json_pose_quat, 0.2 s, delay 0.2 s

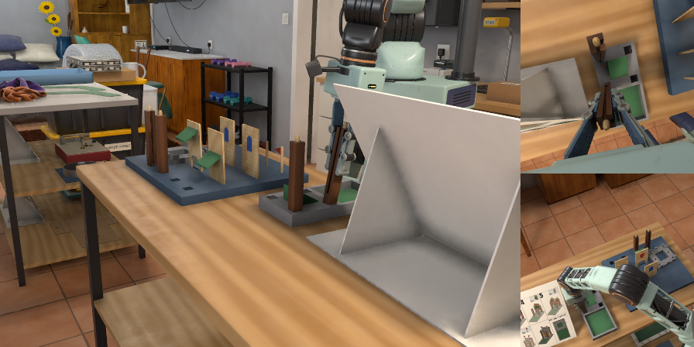R 539 150 929, 6 -11 -99, -31 -95 9, 19. Base. Camera 1335 655 1183, -72 -63 -29, -66 75 1
{"arm": {"position": [0.539, 0.150, 0.929], "rotation": [0.051, 0.986, -0.157, 0.039], "gripper": 0.019}, "base": [0.000, 0.000, 0.000]}

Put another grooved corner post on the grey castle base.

{"arm": {"position": [0.539, 0.150, 0.927], "rotation": [0.027, 0.987, -0.157, 0.024], "gripper": 0.000}}
